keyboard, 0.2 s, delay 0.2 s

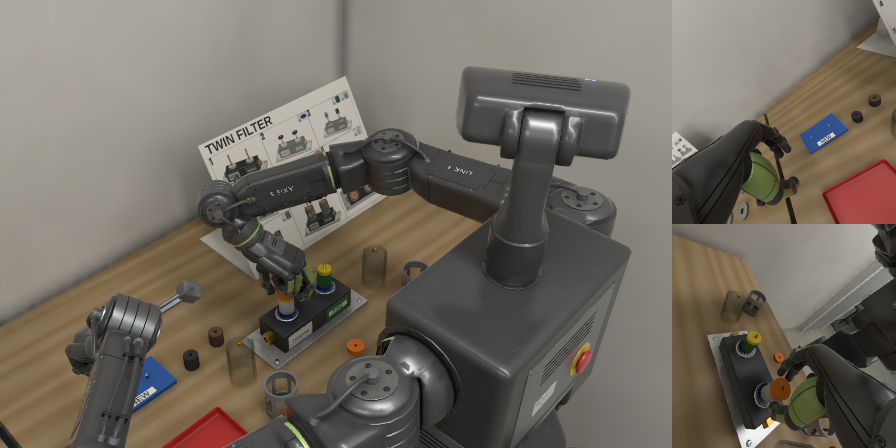R -87 920 962, -1 100 -1, 99 1 -14, 39, tips 16 20 124, 24 74 125, 6 74 125, -10 40 65, -21 39 59. L -312 839 696, -1 100 0, 72 1 -69, 35, tips 15 -22 124, 24 -72 125, 7 -72 126, -10 -40 66, -21 -39 60. Base. Camera 1862, 0 62 78, 100 -1 0

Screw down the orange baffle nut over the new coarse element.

R> q23
